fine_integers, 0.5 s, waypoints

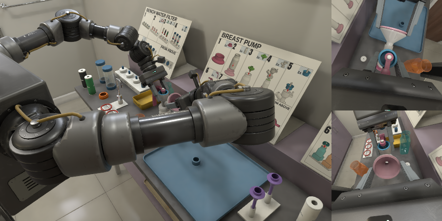R 586 -115 169, 10 84 -54, 99 -13 0, 73. L 599 -31 156, -7 -64 -77, -99 11 0, 42. Base. Camera -8 -644 710, 57 57 -59, 68 -73 -6
58637,-11506,16940,-17297,-15211,-9478,7283,59867,-3058,15568,17081,-19046,6194,4219,0,0,0

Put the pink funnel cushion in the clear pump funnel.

58699,-11313,16715,-17306,-15213,-9481,5949,59856,-3186,15551,17048,-19030,6206,2981,0,0,0
